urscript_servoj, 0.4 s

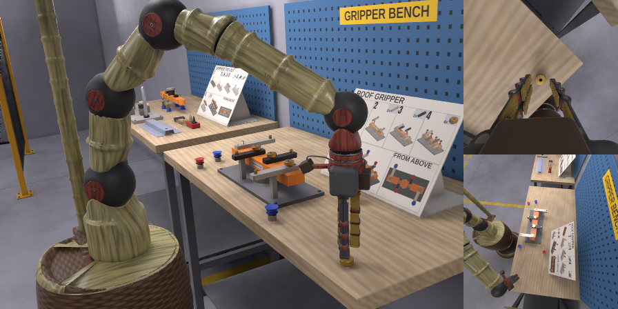R joints 47 11 26 85 0 57 0, 428 -430 51, 0 0 -100, -74 -68 0, 42. Torso joints 80. Base. Camera -117 -1114 521, 39 88 -29, 90 -43 -8
servoj([0.8271, 0.1990, 0.4580, 1.4905, 0.0036, 0.9941, -0.0026])
rq_move(174)
set_torso([0.080])
set_base([0.000, 0.000, 0.0000])

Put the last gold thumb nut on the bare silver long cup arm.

servoj([0.8268, 0.2127, 0.4820, 1.5033, 0.0037, 0.9429, -0.0026])
set_base([0.000, 0.000, -0.0001])
